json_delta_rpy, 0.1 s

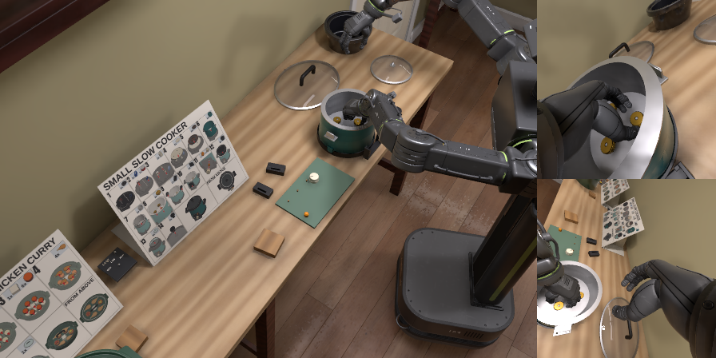R 563 -199 320, -1 0 -100, 87 49 0, 35, tips 13 15 104, 20 63 105, 5 63 105, -8 34 55, -18 33 50. L 519 -134 81, -13 -14 -98, -81 59 3, 33, tips 13 -16 104, 20 -63 105, 5 -62 105, -8 -34 56, -17 -33 50. Base. Camera 568 1144 1399, 12 -59 -80, -98 -19 0

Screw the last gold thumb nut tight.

{"left": {"position": {"x": -0.9, "y": -0.7, "z": -0.5}, "rotation": {"roll": -0.2, "pitch": 0.0, "yaw": 3.5}, "grip": 0.42}}
